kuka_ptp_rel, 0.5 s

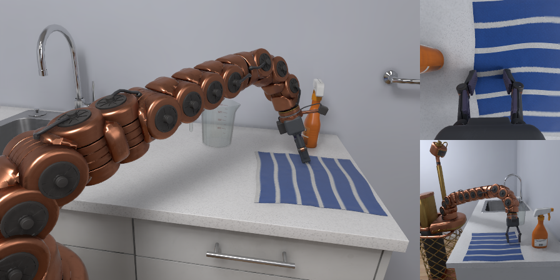R joints 36 25 0 1 -20 28 54, 632 -542 929, 0 -42 -91, -100 -1 0, 54. Torso joints 555. Camera -277 -361 1313, 92 12 -37, 14 -99 4

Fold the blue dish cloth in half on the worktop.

PTP_REL {A1 -0.11, A2 -0.09, A3 0.06, A4 0.36, A5 -0.13, A6 -0.38, A7 0.45}
GRIP(44.1)
